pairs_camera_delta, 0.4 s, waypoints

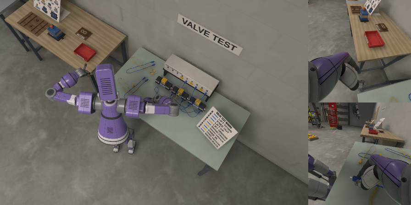R -94 36 2309, -33 65 69, -71 -65 28, 1, tips 15 35 124, 16 58 125, 7 45 63, -10 42 56. L -609 -277 2250, 55 11 83, 79 26 -56, 13, tips 15 -27 124, 15 -67 125, 7 -43 74, -10 -40 66. Base. Camera 2198, 2 -41 -91

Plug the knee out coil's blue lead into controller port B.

R: position x=+38 y=-115 z=-50 rotation rx=-7.3 ry=+14.8 rz=+20.7 grip=-1 thumb thumb_x=+3 thumb_y=+23 thumb_z=-9 index index_x=+4 index_y=-21 index_z=-9 middle middle_x=+0 middle_y=+0 middle_z=+0 ring ring_x=+0 ring_y=+0 ring_z=+1 | L: position x=+0 y=+0 z=+0 thumb thumb_x=+0 thumb_y=+0 thumb_z=+0 index index_x=+0 index_y=+0 index_z=+0 middle middle_x=+0 middle_y=-1 middle_z=+0 ring ring_x=+0 ring_y=+0 ring_z=+0
